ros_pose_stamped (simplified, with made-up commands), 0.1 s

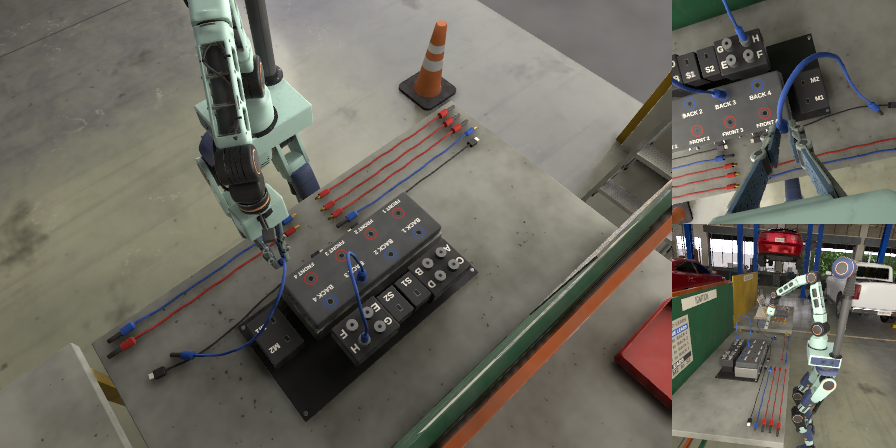R 458 -204 258, 23 0 -97, 1 -100 0, 16. Base. Camera 881 -370 1161, -39 31 -87, 63 78 -1
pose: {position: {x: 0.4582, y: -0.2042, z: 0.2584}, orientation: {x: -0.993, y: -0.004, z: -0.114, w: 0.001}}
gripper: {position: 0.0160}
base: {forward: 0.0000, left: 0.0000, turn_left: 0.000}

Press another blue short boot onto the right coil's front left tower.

pose: {position: {x: 0.4714, y: -0.2119, z: 0.2574}, orientation: {x: -0.987, y: -0.070, z: -0.147, w: 0.009}}
gripper: {position: 0.0076}
base: {forward: -0.0002, left: 0.0001, turn_left: 0.000}
